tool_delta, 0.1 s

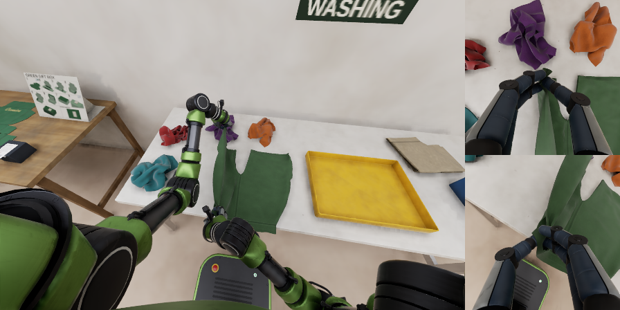R -69 662 218, -9 72 69, 86 -29 42, 0, tips 0 -6 145, 12 3 145, -12 5 147. L -45 576 646, 11 87 48, 98 0 -22, 0, tips 0 7 146, 12 -3 148, -12 -5 147. Base. Head 8 52. Camera 790, 0 79 61, 100 0 0

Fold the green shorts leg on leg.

R511487503500500500500t500531478i500478486m500472484 L499483500500500500500t500483491i500514493m500512495 B499488500
